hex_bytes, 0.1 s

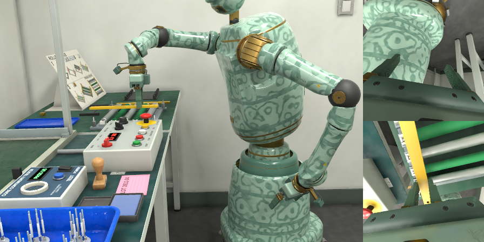R -176 313 1486, 0 100 0, 7 0 100, 23. L 358 680 1341, -30 77 56, -88 1 -48, 110. Base. Camera 1165, -1 25 97, 100 4 0

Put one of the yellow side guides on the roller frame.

8007D482C800800800DE8800800800800800800000800800800
